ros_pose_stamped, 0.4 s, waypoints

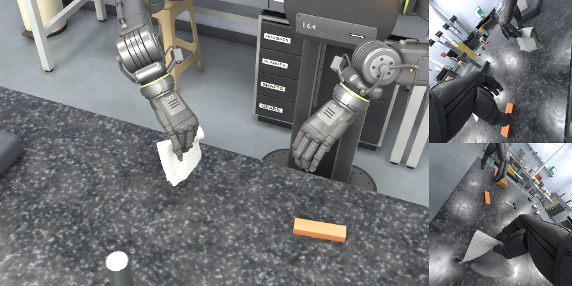R 592 -186 133, -1 0 -100, 43 90 -1, 0, tips 11 32 104, 19 42 105, 2 41 106, -11 38 102, -23 69 92. L 539 54 148, 0 0 -100, -81 59 0, 49, tips 13 -8 104, 18 -70 105, 3 -70 105, -10 -70 102, -23 -72 92. Camera 1239 143 836, -66 -27 -70, -38 93 0
right_pose: {position: {x: 0.5924, y: -0.1859, z: 0.1333}, orientation: {x: -0.220, y: -0.975, z: 0.001, w: 0.006}}
right_gripper: {position: 0.0000}
right_thumb: {thumb_x: 0.0114, thumb_y: 0.0322, thumb_z: 0.1042}
right_index: {index_x: 0.0192, index_y: 0.0418, index_z: 0.1054}
right_middle: {middle_x: 0.0016, middle_y: 0.0413, middle_z: 0.1057}
right_ring: {ring_x: -0.0106, ring_y: 0.0382, ring_z: 0.1024}
right_little: {little_x: -0.0233, little_y: 0.0692, little_z: 0.0919}
left_pose: {position: {x: 0.5391, y: 0.0541, z: 0.1476}, orientation: {x: -0.453, y: 0.891, z: 0.001, w: 0.001}}
left_gripper: {position: 0.0490}
left_thumb: {thumb_x: 0.0128, thumb_y: -0.0084, thumb_z: 0.1044}
left_index: {index_x: 0.0180, index_y: -0.0701, index_z: 0.1050}
left_middle: {middle_x: 0.0034, middle_y: -0.0700, middle_z: 0.1055}
left_ring: {ring_x: -0.0105, ring_y: -0.0701, ring_z: 0.1024}
left_little: {little_x: -0.0232, little_y: -0.0718, little_z: 0.0917}

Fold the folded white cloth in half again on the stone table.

right_pose: {position: {x: 0.5498, y: -0.2582, z: 0.1306}, orientation: {x: -0.283, y: -0.956, z: 0.069, w: 0.027}}
right_thumb: {thumb_x: 0.0156, thumb_y: 0.0559, thumb_z: 0.0932}
right_index: {index_x: 0.0157, index_y: 0.0275, index_z: 0.0984}
right_middle: {middle_x: 0.0044, middle_y: 0.0336, middle_z: 0.1020}
right_ring: {ring_x: -0.0106, ring_y: 0.0384, ring_z: 0.1024}
left_pose: {position: {x: 0.5391, y: 0.0539, z: 0.1476}, orientation: {x: -0.454, y: 0.891, z: 0.001, w: 0.002}}
left_gripper: {position: 0.0494}
left_thumb: {thumb_x: 0.0129, thumb_y: -0.0085, thumb_z: 0.1044}
left_middle: {middle_x: 0.0034, middle_y: -0.0702, middle_z: 0.1055}
left_ring: {ring_x: -0.0105, ring_y: -0.0703, ring_z: 0.1024}
left_little: {little_x: -0.0235, little_y: -0.0719, little_z: 0.0921}
